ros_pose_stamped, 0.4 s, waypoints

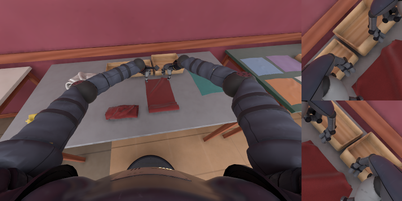R 745 -121 49, 3 6 -100, 90 44 5, 52, tips 15 13 124, 24 80 125, 6 80 125, -10 40 66, -21 39 60. L 727 24 48, 4 -6 -100, -98 18 -5, 52, tips 15 -13 124, 24 -80 126, 6 -81 126, -10 -41 66, -21 -39 60. Base. Head 0 54. Camera 123 0 584, 58 0 -81, 0 -100 0
right_pose: {position: {x: 0.7451, y: -0.1212, z: 0.0488}, orientation: {x: -0.530, y: -0.847, z: -0.034, w: 0.006}}
right_gripper: {position: 0.0517}
right_thumb: {thumb_x: 0.0147, thumb_y: 0.0134, thumb_z: 0.1240}
right_index: {index_x: 0.0235, index_y: 0.0798, index_z: 0.1250}
right_middle: {middle_x: 0.0064, middle_y: 0.0804, middle_z: 0.1254}
right_ring: {ring_x: -0.0096, ring_y: 0.0402, ring_z: 0.0657}
right_little: {little_x: -0.0213, little_y: 0.0390, little_z: 0.0596}
left_pose: {position: {x: 0.7267, y: 0.0236, z: 0.0484}, orientation: {x: 0.641, y: -0.767, z: 0.036, w: 0.002}}
left_gripper: {position: 0.0522}
left_thumb: {thumb_x: 0.0149, thumb_y: -0.0131, thumb_z: 0.1243}
left_index: {index_x: 0.0239, index_y: -0.0800, index_z: 0.1256}
left_middle: {middle_x: 0.0065, middle_y: -0.0806, middle_z: 0.1256}
left_ring: {ring_x: -0.0098, ring_y: -0.0407, ring_z: 0.0655}
left_little: {little_x: -0.0214, little_y: -0.0390, little_z: 0.0595}
base: {forward: 0.0000, left: 0.0000, turn_left: 0.000}
head: {pan: -0.001, tilt: 0.950}

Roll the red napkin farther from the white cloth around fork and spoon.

right_pose: {position: {x: 0.7456, y: -0.1214, z: 0.0167}, orientation: {x: -0.530, y: -0.847, z: -0.034, w: 0.006}}
right_thumb: {thumb_x: 0.0148, thumb_y: 0.0134, thumb_z: 0.1241}
right_index: {index_x: 0.0241, index_y: 0.0798, index_z: 0.1248}
right_middle: {middle_x: 0.0066, middle_y: 0.0806, middle_z: 0.1251}
right_ring: {ring_x: -0.0096, ring_y: 0.0409, ring_z: 0.0661}
right_little: {little_x: -0.0211, little_y: 0.0390, little_z: 0.0597}
left_pose: {position: {x: 0.7269, y: 0.0238, z: 0.0162}, orientation: {x: 0.641, y: -0.767, z: 0.036, w: 0.002}}
left_thumb: {thumb_x: 0.0155, thumb_y: -0.0132, thumb_z: 0.1249}
left_index: {index_x: 0.0238, index_y: -0.0803, index_z: 0.1259}
left_middle: {middle_x: 0.0065, middle_y: -0.0807, middle_z: 0.1256}
left_little: {little_x: -0.0207, little_y: -0.0391, little_z: 0.0589}
